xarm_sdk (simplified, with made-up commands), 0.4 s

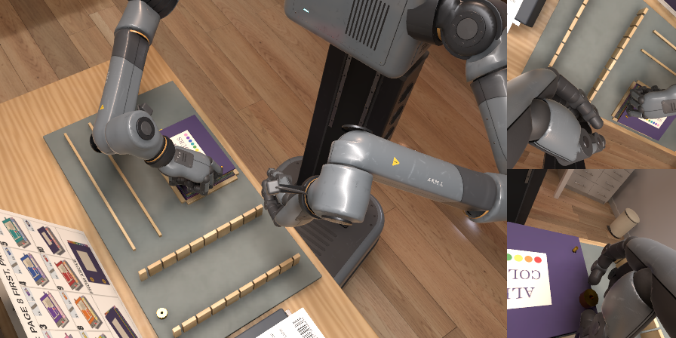R 429 -103 46, -1 2 -100, -59 81 3, 18, tips 17 23 108, 26 70 109, 6 44 75, -13 40 66. L 432 85 257, -50 -79 -36, -34 -20 92, 5, tips 17 -36 124, 24 -58 124, 6 -58 124, -14 -58 121. Camera 903 357 1091, -47 -31 -83, -63 77 6
right.set_servo_cartesian([429.5, -102.5, 46.1, 178.5, 0.1, -144.0])
right.set_gripper_position(158)
right.move_thumb(17.3, 22.6, 107.5)
right.move_index(26.1, 69.9, 109.3)
right.move_middle(5.6, 43.9, 74.5)
right.move_ring(-13.1, 40.0, 66.3)
left.set_servo_cartesian([431.9, 84.9, 257.2, 111.3, -9.6, -35.8])
left.set_gripper_position(48)
left.move_thumb(16.7, -35.8, 123.6)
left.move_index(24.5, -57.6, 124.3)
left.move_middle(5.6, -57.9, 124.5)
left.move_ring(-13.5, -57.9, 121.3)

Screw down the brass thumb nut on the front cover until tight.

right.set_servo_cartesian([427.3, -102.1, 45.8, 178.4, 0.2, -127.6])
right.set_gripper_position(159)
right.move_thumb(17.2, 22.5, 107.5)
right.move_index(26.2, 69.9, 109.2)
right.move_middle(5.6, 44.0, 74.3)
right.move_ring(-13.2, 39.9, 66.0)
left.set_servo_cartesian([431.8, 84.8, 257.3, 111.3, -9.6, -35.8])
left.move_thumb(17.3, -36.4, 123.2)
left.move_index(24.3, -57.0, 124.5)
left.move_middle(5.6, -58.0, 124.5)
left.move_ring(-13.9, -57.8, 121.3)
